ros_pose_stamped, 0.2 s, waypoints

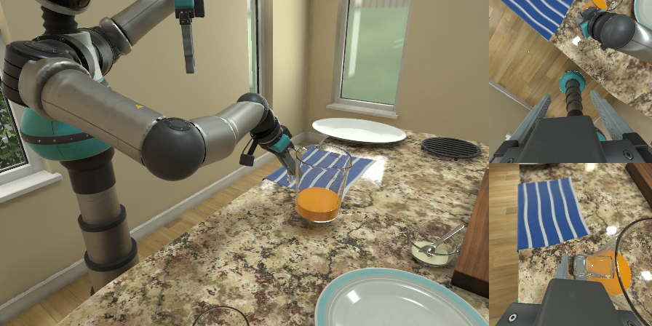R 503 -51 99, 49 29 -82, 49 -87 -1, 10. L 269 5 365, 0 0 -100, 0 -100 0, 80. Camera 299 -811 488, 9 90 -42, 99 -12 -3
right_pose: {position: {x: 0.5034, y: -0.0512, z: 0.0993}, orientation: {x: -0.923, y: -0.242, z: -0.289, w: 0.079}}
right_gripper: {position: 0.0096}
left_pose: {position: {x: 0.2688, y: 0.0045, z: 0.3655}, orientation: {x: -1.000, y: -0.001, z: 0.000, w: 0.000}}
left_gripper: {position: 0.0800}

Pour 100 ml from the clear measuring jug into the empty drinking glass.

right_pose: {position: {x: 0.5066, y: -0.0415, z: 0.0673}, orientation: {x: -0.914, y: -0.270, z: -0.293, w: 0.073}}
right_gripper: {position: 0.0000}
left_pose: {position: {x: 0.2691, y: 0.0038, z: 0.3649}, orientation: {x: -1.000, y: -0.001, z: 0.000, w: 0.000}}
